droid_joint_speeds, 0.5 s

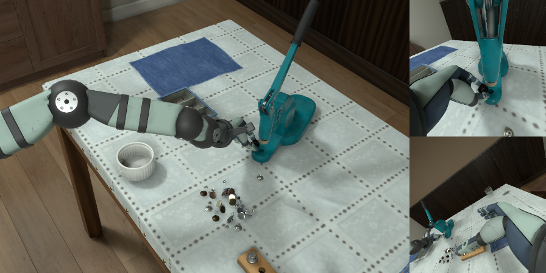R joints 143 110 68 118 43 -16 -6, 455 -361 961, 41 90 -15, 90 -42 -9, 81, tips 13 -10 103, 18 89 104, 3 89 105, -11 90 102. L joints 108 -3 49 51 49 10 38, 744 63 794, 53 -38 -76, -59 -80 0, 9, tips 14 -25 105, 13 -55 105, 5 -38 52, -9 -37 47. Torso joints 515. Camera 181 -480 1543, 44 58 -69, 81 -59 2

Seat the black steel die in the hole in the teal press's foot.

[0.00, 0.00, 0.00, 0.00, 0.00, 0.00, 0.00, 0.00, 0.000, 0.000, 0.000, 0.000, 0.000, 0.000, 0.000, 0.000, 0.000, 0.000, 0.000, 0.000, -0.10, -0.15, -0.05, -0.35, -0.02, -0.14, -0.10, 1.00, 0.000, 0.000, 0.000, 0.000, 0.000, 0.000, 0.000, 0.000, 0.000, 0.000, 0.000, 0.000, 0.000]
